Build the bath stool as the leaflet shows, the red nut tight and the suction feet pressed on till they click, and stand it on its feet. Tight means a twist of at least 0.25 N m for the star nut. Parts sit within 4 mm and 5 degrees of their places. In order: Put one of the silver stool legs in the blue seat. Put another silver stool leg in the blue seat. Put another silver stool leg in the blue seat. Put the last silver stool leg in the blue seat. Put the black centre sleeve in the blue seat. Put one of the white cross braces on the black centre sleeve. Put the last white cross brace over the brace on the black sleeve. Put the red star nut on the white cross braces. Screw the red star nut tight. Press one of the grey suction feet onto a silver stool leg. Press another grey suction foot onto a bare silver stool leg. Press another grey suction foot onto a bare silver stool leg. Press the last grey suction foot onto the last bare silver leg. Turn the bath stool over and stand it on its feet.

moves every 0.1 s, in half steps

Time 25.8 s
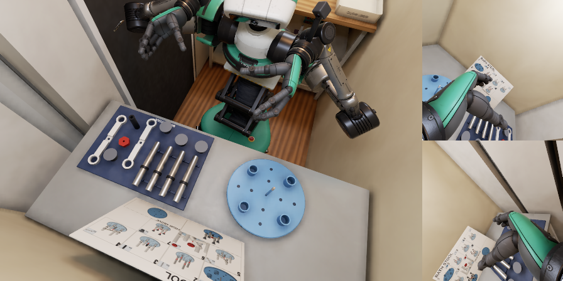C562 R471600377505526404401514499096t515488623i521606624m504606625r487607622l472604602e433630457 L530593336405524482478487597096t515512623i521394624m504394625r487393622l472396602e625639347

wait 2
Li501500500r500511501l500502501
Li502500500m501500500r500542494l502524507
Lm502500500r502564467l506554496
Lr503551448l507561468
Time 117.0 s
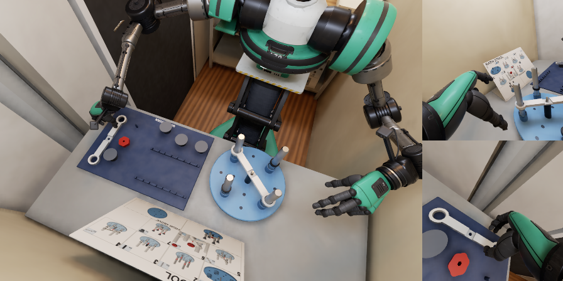C562 R406678364500600500407500536039t515520624i523574625m506574625r490541566l478539560e446614437 L583635286441581500562545564096t515512623i524395624m506394625r490460566l478461560e661651363

R499500502
hold
hold
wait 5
R497518500t500503500i500497500m500497500
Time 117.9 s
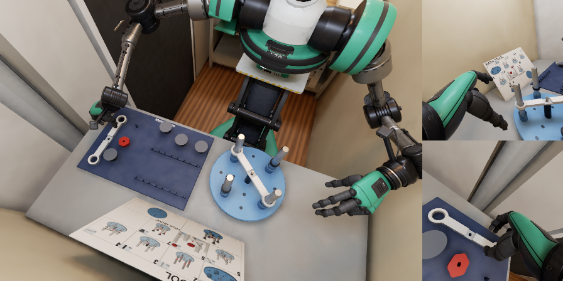C562 R406678364500600500407500536039t515520624i523574625m506574625r490541566l478539560e446614437 L583635286441581500562545564096t515512623i524395624m506394625r490460566l478461560e661651363

R494536500500502500500t501503500i500499500m500499500
R497544500t501508499i500497500m500496499r500500498l500500499
R500542500t500501500i501500500m500499500r500499500l501500500
R500538500t500505499i500497499m500497499r500500499l501500500
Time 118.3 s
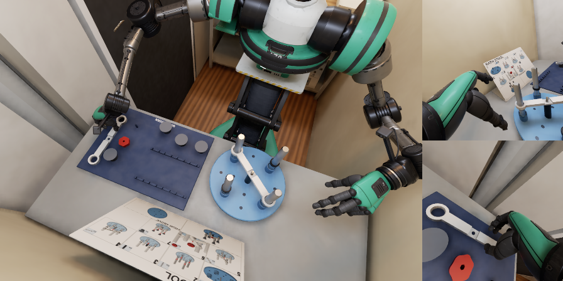C562 R405687364500600500407500537031t515525624i524572625m506571625r490540565l479539559e447617435 L583635286441581500562545565096t515512623i524395624m506394625r490460566l478461560e661651363

R500532500t500499500i500498500m500499500r500500501
R500518500t500504500m500498500r500500499
R500506500t501509498i499496499m500496499r500500497l500500498
Rt500498500i500500501m500500501r500500501l500500501
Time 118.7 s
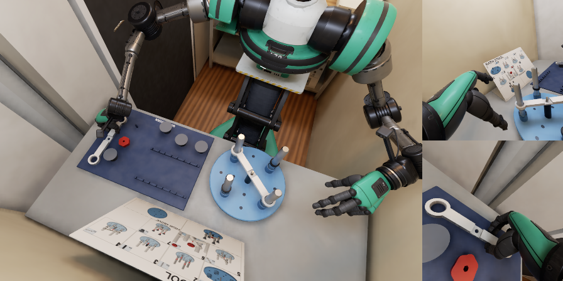C562 R405691364500600500407500537025t515528624i523569625m506569625r490540565l479539559e447618434 L583635286441581500562545564096t515512623i524395624m506394625r490460566l478461560e661651363

Ri500501501r500500501l500500501
Rt499493502i501502501m500502501
Rt500502501i500496500m500496500 Lt500496501i500507501m500504500
Ri500493500m500494500 Lt500490501i500513501m500510500
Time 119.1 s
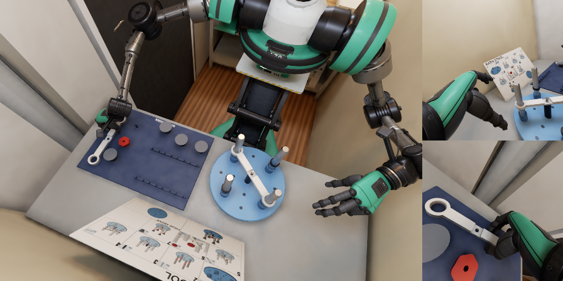C562 R405691364500600500407500537030t515524625i524569626m506569626r490540566l479539560e447618434 L583635286441581500562545564096t515511623i524396625m506395625r490460566l478461560e661651363

Rt500507500 Lt500489501i500514501m500512500
Rt500502499i500498499m500499499 Lt500487500i500511500m500512500
Rt500507498i500497498m500498498r500500499l500500499 Lt500488500i500511500m500512500
Rt501513497i499494498m500495498r500500497l500500497 Lt500487500i500511500m500512500
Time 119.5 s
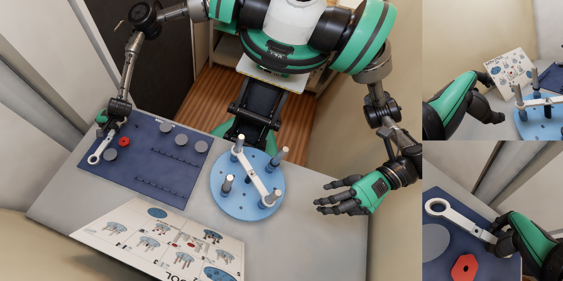C562 R405691364500600500407500537021t515528624i524565625m506565625r490540566l479539560e447618434 L583635286441581500562545564069t515496624i524413626m506410625r490460566l478461560e661651363

Rt501516496i499492498m499493498l501500497 Lt500487500i500510500m500512500
Rr500500497 Lt500495500i500505500m500506500
Ri499491497m499492497r500500497l501501497 Lt500497500i500503500m500505500
Rm500492497 Lt500497500m500503500
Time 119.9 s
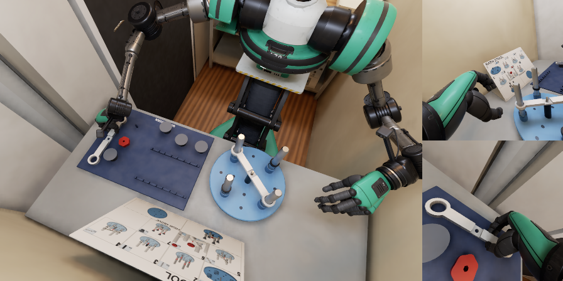C562 R405691364500600500407500537019t515530624i524564625m506564625r490540562l479539556e447618434 L583635286441581500562545564050t515486624i524422626m506421625r490460566l478461560e661651363

Rr500500497 Lt500498500i500502500m500502500r500500499l500500499
Rt502515495i499492498r500500497l500500498 Lt499500500i500501500
R502492501 L494496500504498501500t500499500i500502500m500501500
R502472501r500501497l500500498 L479486500516496509500i500500499
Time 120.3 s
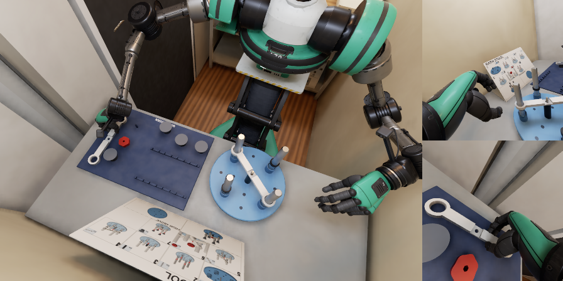C562 R405691364500600500407500537019t515530624i524564625m506564625r490540559l479540553e447618435 L582635286441581500561544565046t515484624i524424626m506423625r490460566l478461559e661651363

R500450500 L466476500525494513500
R498440499 L460472501531492513500i500499500
R501436498498500499500r499501499l500501499 L459472502534490513500
R504430501494500492500 L460472501535490511500
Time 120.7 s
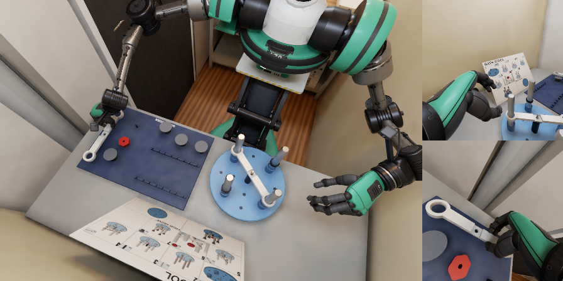C562 R405679364500600500407500537019t516530624i524564625m506564625r490541557l479540552e446614437 L574629286434574514554534577045t515483624i524424625m506424625r490460566l478461559e658649356

R514424496489498485500 L460472501535490508500
R530416489481496479500r500502499l500501499 L463474500536490507500
R551416480475496474500 L464474499536492507500
R566422475473496470500 L464474499536492504500
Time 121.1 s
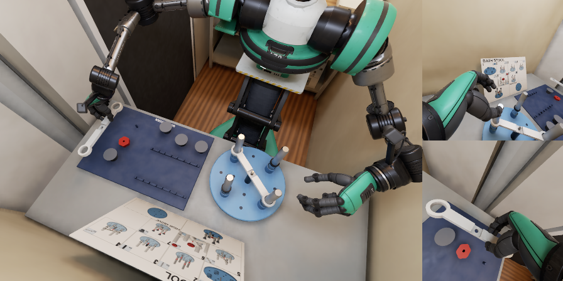C562 R412662361514598486408518534019t516530624i524564625m506564625r490543556l478542551e445608443 L565623287429564528547514587045t515483624i524424625m506424625r490460566l478461559e655646348

R575434469473494470500 L466474497536492504500
R584444466473494470500 L467474496536490504500
R588450464472494471500e500482516 L467474496537490503500
R592454462472494471500e500482513 L469472497537492500500
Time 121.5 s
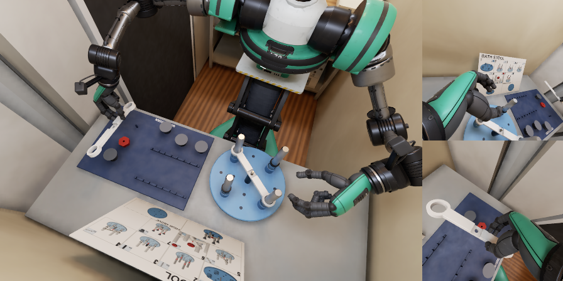C562 R430649353534588469413543524019t516530624i524564625m506564625r490543556l478542550e445605447 L558618287426554540541490591045t515483624i524424625m506424625r490460566l478461559e649642340

R595458462473494470500 L469474497537492500500
R596464461473494470500 L470474495534490500500
R597468459472494471500 L470474495535490498500
R597470459472494471500 L473474495535490498500
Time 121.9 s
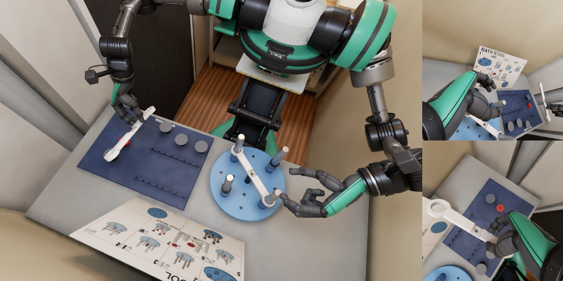C562 R450640344552572454423563511019t516530624i524564625m506564625r490543556l478542550e445603448 L551612286423543548535465587045t515483624i524424625m506424625r490460566l478461559e642638332

R600472459472494471500 L473476495535490498500
R600474459474494472500 L473478495535490496500
R601478457474494472500 L471480497536490494500
R601478457472494471500 L471482497535488493500
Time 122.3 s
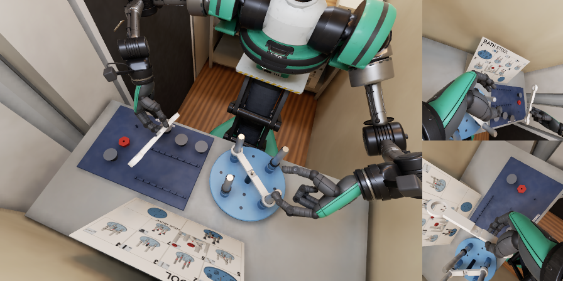C562 R472634334566551445436577494019t516530624i524564625m506564625r490543556l478542550e445605446 L545607286421531553528442577045t515483624i524424625m506424625r490460566l478461559e635633327

R601480457472494471500 L472484500533488491500
R603482459472494471500 L472486505532486490500
R604482457472492471500 L471492510529488490500
R603482456472492471500e504532461 L471500512521490491500
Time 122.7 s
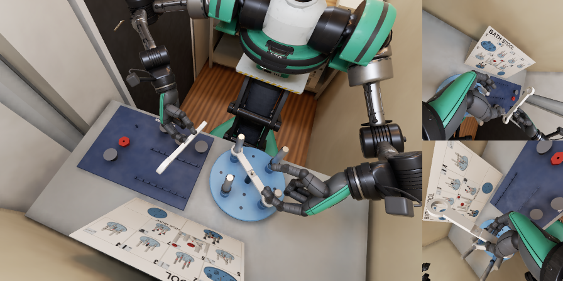C562 R494629325577524441453585475019t516530624i524564625m506564625r490543556l478542550e445611440 L539604286418525552517424563045t515483624i524424625m506424625r490460566l478461559e628629323

R603482456472494471500 L474504512512494495500
R603482456472494471500 L485502508
R601482457472492471500
R597478459471492473500 L502500501500500500500
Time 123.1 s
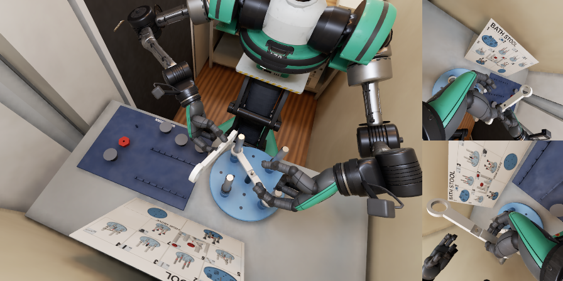C562 R515624315582496443473585455019t516530624i524564625m506564625r490543556l478542550e448620429 L535604288417524551513420559045t515483624i524424625m506424625r490460566l478461559e626628322

R588480464474494475500
R569484471480494480500
R544488482488496487500
R521494491
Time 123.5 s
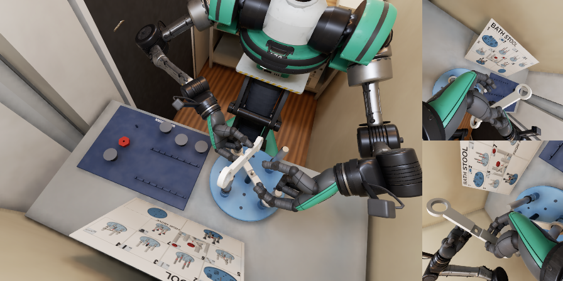C562 R530619309583477449486580442019t516530624i524564625m506564625r490543556l478542550e453629420 L535604288417524551513420559045t515483624i524424625m506424625r490460566l478461559e626629322

hold
Rt500515496m500494498
hold
hold
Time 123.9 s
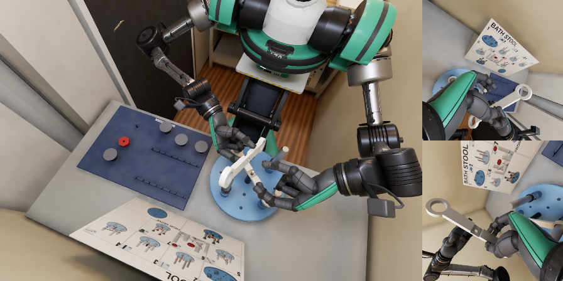C562 R531619309582476449487580442019t515530624i524564625m507564625r490543556l478542550e453630419 L535604288418524551513420559045t515483624i524424625m506424625r490460566l478461559e626629322

hold
hold
L485502511
L471504522502498501500
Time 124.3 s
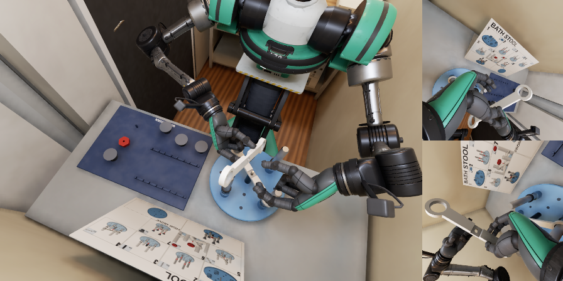C562 R531619309582476448487580442019t515530624i524564625m507564625r490543556l478542550e453630419 L534605289417524551513420559045t515483624i524424625m506424625r490460566l478461559e625629323

L462506526
L465506523502498501500
L470506520
L475506518
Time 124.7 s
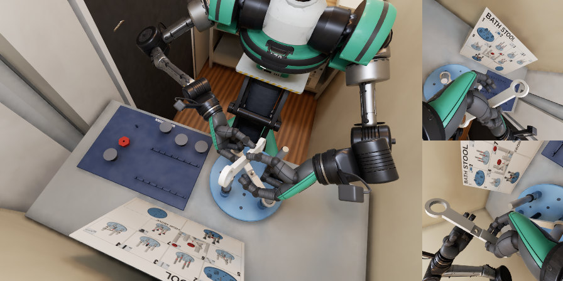C562 R531619309582476448487580442019t515530624i524564625m507564625r490543556l478542550e453630419 L527606294417523550513419558045t515483624i524424625m506424625r490460566l478461559e622631323

hold
L495500503
hold
hold
Lt500497500i500503500m501503500
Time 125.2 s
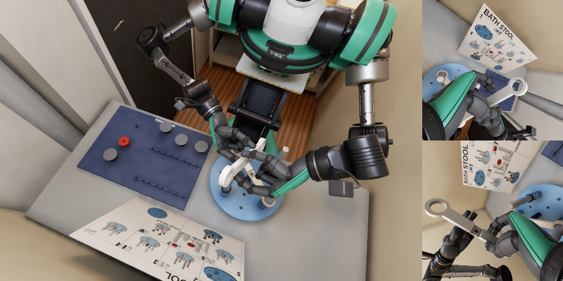C562 R531619309582476448487580442019t515530624i524564625m507564625r490543556l478542550e453630419 L525607295417523550513419558045t515483624i524424625m506424625r490460566l478461559e621631323

Lt500492500i500508500m501508500
Lt500488500i500512500m500512500
Lt500489500i500512500m500512500
Lt500499500i500501500m500501500
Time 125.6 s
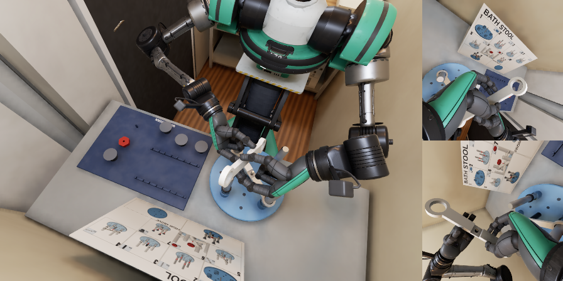C562 R531619309582476448487580442019t515530624i524564625m507564625r490543556l478542550e453630419 L525607295417523550513419558023t515473625i524435626m506435626r490460566l478461559e621631323

Lt500494499i500503499m500503499r500500499l501500499
Lt501488496i499505498m500505497r500500497l501500497
Lt501483495i499509498m499509497
Rt502515495i498491497 Lt501485496r500500497
